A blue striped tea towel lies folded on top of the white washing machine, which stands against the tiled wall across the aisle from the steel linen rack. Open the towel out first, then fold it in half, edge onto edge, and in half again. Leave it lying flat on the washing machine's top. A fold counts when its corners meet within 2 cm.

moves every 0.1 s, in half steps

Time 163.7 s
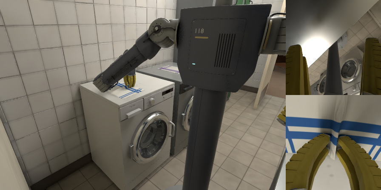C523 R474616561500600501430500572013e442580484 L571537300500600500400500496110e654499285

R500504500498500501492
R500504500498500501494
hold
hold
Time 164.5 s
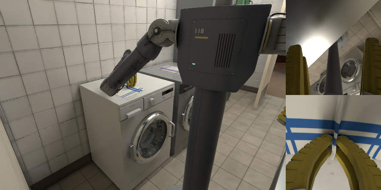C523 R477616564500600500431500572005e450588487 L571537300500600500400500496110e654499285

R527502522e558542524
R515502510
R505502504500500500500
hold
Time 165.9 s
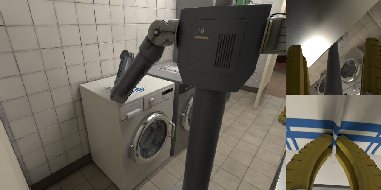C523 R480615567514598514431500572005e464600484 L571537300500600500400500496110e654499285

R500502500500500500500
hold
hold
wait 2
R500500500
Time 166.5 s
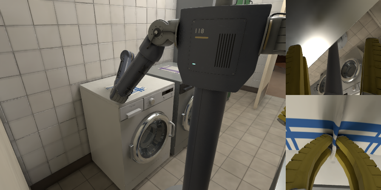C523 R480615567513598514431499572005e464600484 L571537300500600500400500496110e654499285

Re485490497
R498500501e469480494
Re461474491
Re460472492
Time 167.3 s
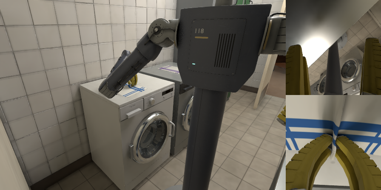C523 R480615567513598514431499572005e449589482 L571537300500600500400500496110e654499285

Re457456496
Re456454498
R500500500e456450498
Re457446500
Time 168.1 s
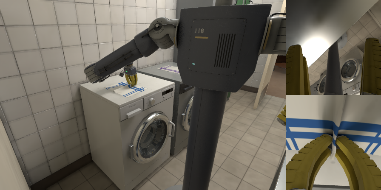C523 R480615567513598514430499572005e431566483 L571537300500600500400500496110e654499285

Re466428513
Re470426516
Re474426519
Re479426520
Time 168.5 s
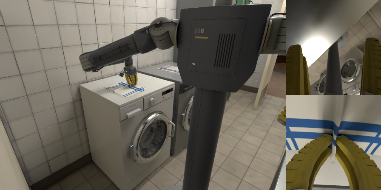C523 R480615567513598514430499572005e425550487 L571537300500600500400500496110e654499285

Re483426523
Re487428523
Re491432525
Re495436525
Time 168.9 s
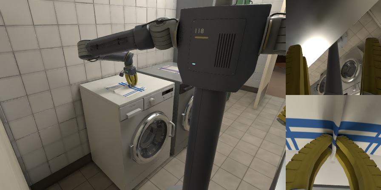C523 R480615567513598514430499572005e422534492 L571537300500600500400500496110e654499285

Re500440525
Re501446524
Re503458519
hold
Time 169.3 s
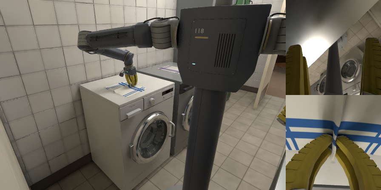C523 R480615567514598514430500572005e422523497 L571537300500600500400500496110e654499285

R500500500
hold
hold
R507502505499500503500
R515502512496500505500
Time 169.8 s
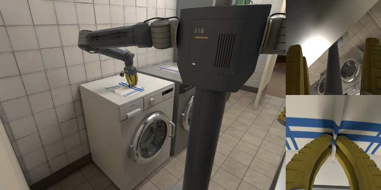C523 R480615567513598514430499572005e422522498 L571537300500600500400500496110e654499285

R528502523491500509500
R538502530489500513500
R543502534487500514500
R542504532486500512500
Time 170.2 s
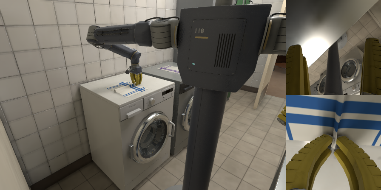C523 R489616574504600505431499572005e431517515 L571537300500600500400500496110e654499285

R533504523490500510500e546486566
R522502516494500506500
R510502506
hold
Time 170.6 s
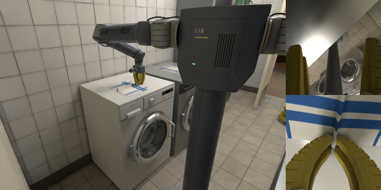C523 R493616577500600500430500572005e438515524 L572537300500600500400500496110e654499285

R500500500500500500500
hold
hold
R500500500
R500500500500500500510
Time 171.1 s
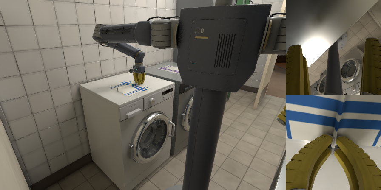C523 R493616577500600500431500572005e438515524 L571537300500600500400500496110e654499285

hold
hold
hold
hold
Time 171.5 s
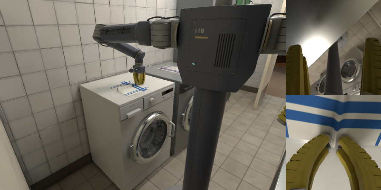C523 R493616577500600500431500572016e438515524 L571537300500600500400500496110e654499285

hold
hold
R497498499
R495494496
R487494489498502501500
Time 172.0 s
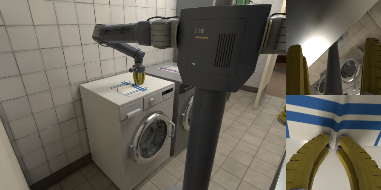C523 R492615576500600500431500572017e437515524 L571537300500600500400500496110e654499285

R479494482
R478494480
R481496481
R487500489
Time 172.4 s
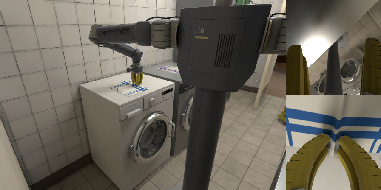C523 R488614572500600500431500573017e434516519 L571537300500600500400500496110e654499285

hold
hold
hold
R500502500500500500483
R500504500
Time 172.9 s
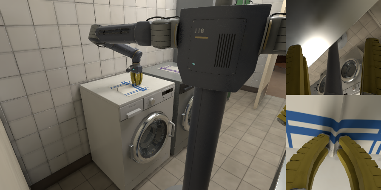C523 R487615572500600499431500573017e433516518 L571537300500600500400500496110e654499285

hold
hold
hold
hold
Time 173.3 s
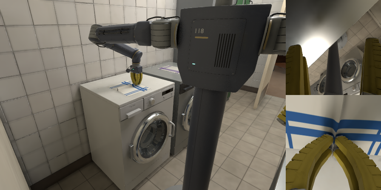C523 R487615572500600499431500573001e433516518 L571537300500600500400500496110e654499285

hold
hold
hold
hold
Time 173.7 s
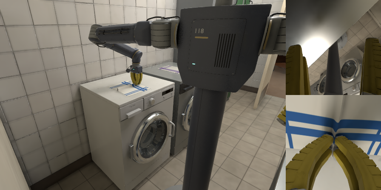C523 R487615572500600499431500573001e433516518 L571537300500600500400500496110e654499285

hold
hold
hold
R499494498
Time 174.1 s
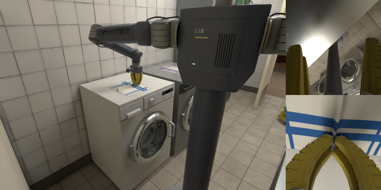C523 R487615572500600499431500573001e433516518 L571537300500600500400500496110e654499285

R498488496
R495478496502498499500
R492470493
R486458487
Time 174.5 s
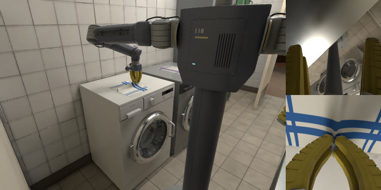C523 R486609570500600500431500572001e431516515 L571537300500600500400500496110e654499285

R484450483
R482450483
R483456484
R487468489
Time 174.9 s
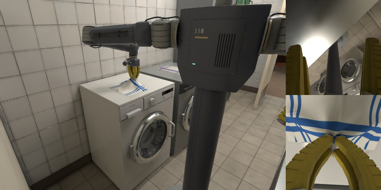C523 R482599567500600501431500572001e426517506 L571537300500600500400500496110e654499285

R492480493
R496490497
hold
R500500500
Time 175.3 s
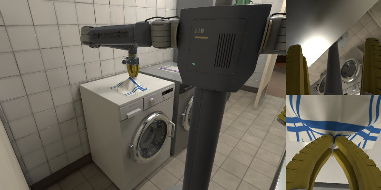C523 R481597566500600500431500572001e425517504 L571537300500600500400500496110e654499285

hold
hold
hold
hold
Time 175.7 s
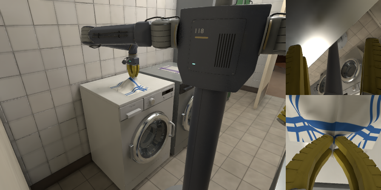C523 R481597566500600500431500572001e425517504 L571537300500600500400500496110e654499285

hold
hold
hold
hold
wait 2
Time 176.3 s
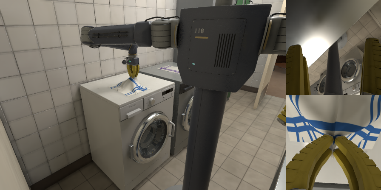C523 R481597566500600500431500572001e425517505 L571537300500600500400500496110e654499285

hold
hold
hold
hold
hold
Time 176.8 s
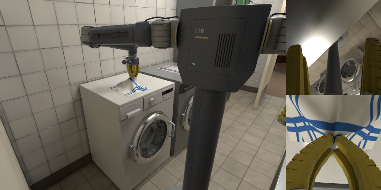C523 R481597566500600500431500572001e425517505 L571537300500600500400500496110e654499285

hold
hold
hold
hold
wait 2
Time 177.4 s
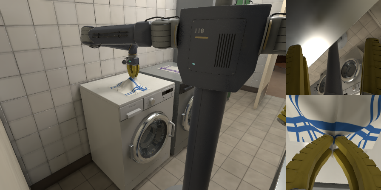C523 R481597566500600500431500572001e425517505 L571537300500600500400500496110e654499285

hold
hold
hold
hold
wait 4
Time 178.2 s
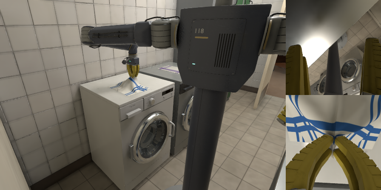C523 R481597566500600500431500572001e425517505 L571537300500600500400500496110e654499285

hold
hold
hold
hold
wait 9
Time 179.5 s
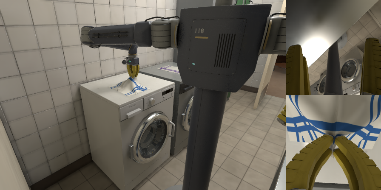C523 R481597566500600500431500572001e425517505 L571537300500600500400500496110e654499285

hold
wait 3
R499498498
R492494493
R484486486
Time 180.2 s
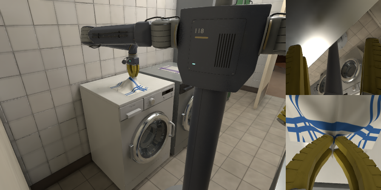C523 R481597566500600500431500572001e425517504 L571537300500600500400500496110e654499285

R472476472e481496460
R462466462
R448458448499500503500
R438454442
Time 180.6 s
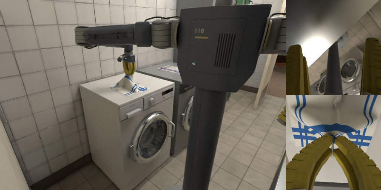C523 R473590558500600500431500572001e419516492 L571537300500600500400500496110e654499285

R432454436
R431460435
R430474433
R430488433
